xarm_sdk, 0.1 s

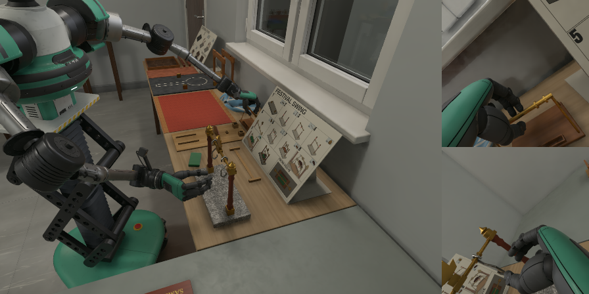R 511 -88 147, 87 50 1, 50 -87 3, 23, tips 15 28 124, 24 66 125, 7 66 125, -10 40 66, -22 39 59. L 632 503 82, 23 12 -97, -86 -44 -26, 14, tips 15 -32 124, 24 -61 125, 6 -61 125, -10 -40 66, -21 -39 60. Base. Camera 643 -688 697, -12 81 -58, 99 15 1
right.set_servo_cartesian([511.2, -88.0, 147.2, 70.2, -88.5, 139.7])
right.set_gripper_position(202)
right.move_thumb(14.9, 27.8, 124.2)
right.move_index(24.1, 65.8, 125.5)
right.move_middle(6.6, 65.5, 124.9)
right.move_ring(-10.0, 40.4, 66.2)
right.move_little(-21.8, 39.1, 59.2)
left.set_servo_cartesian([632.2, 502.7, 82.3, -164.9, 0.0, -62.7])
left.set_gripper_position(126)
left.move_thumb(15.1, -32.0, 124.3)
left.move_index(23.6, -61.3, 125.3)
left.move_middle(6.0, -61.1, 125.2)
left.move_ring(-10.1, -40.4, 66.2)
left.move_little(-20.9, -39.3, 59.6)
base.move(0.0, 0.0, 0.0)

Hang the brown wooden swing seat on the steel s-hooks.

right.set_gripper_position(200)
right.move_thumb(14.9, 28.2, 124.7)
right.move_index(24.1, 65.7, 124.9)
right.move_middle(6.6, 65.6, 124.8)
right.move_ring(-10.1, 40.5, 65.5)
right.move_little(-21.5, 39.1, 59.2)
left.set_gripper_position(57)
left.move_thumb(15.1, -35.9, 124.3)
left.move_index(23.6, -56.3, 125.3)
left.move_middle(6.0, -56.1, 125.2)
left.move_ring(-10.2, -40.4, 66.8)
left.move_little(-21.1, -39.3, 59.3)
base.move(0.1, -0.1, 0.0)
